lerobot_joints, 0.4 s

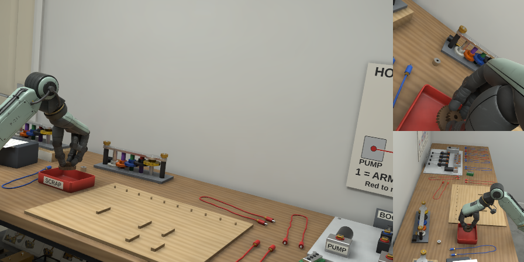R joints 9 9 125 3 -97 -4, 572 -45 79, 0 -1 -100, 100 -6 0, 14, tips 20 40 148, 30 74 149, 7 72 149, -13 52 68. Torso joints 641. Base. Camera -389 -1023 439, 86 48 -17, 50 -86 12
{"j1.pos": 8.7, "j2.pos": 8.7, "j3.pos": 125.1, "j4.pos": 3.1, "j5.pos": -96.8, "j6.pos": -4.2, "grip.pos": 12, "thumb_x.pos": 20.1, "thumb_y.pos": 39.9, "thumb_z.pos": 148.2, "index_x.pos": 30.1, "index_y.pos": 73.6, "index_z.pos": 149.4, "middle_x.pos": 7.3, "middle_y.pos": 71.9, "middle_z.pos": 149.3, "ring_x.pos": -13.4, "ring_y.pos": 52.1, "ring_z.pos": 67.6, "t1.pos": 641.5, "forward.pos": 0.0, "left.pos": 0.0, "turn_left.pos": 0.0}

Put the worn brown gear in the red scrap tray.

{"j1.pos": 8.9, "j2.pos": 8.3, "j3.pos": 124.6, "j4.pos": 3.4, "j5.pos": -95.9, "j6.pos": -4.4, "grip.pos": 0, "thumb_x.pos": 20.0, "thumb_y.pos": 49.7, "thumb_z.pos": 145.4, "index_x.pos": 29.6, "index_y.pos": 70.6, "index_z.pos": 148.4, "middle_x.pos": 7.2, "middle_y.pos": 65.3, "middle_z.pos": 146.4, "ring_x.pos": -13.4, "ring_y.pos": 52.0, "ring_z.pos": 67.8, "t1.pos": 641.4, "forward.pos": 0.0, "left.pos": 0.0, "turn_left.pos": 0.0}
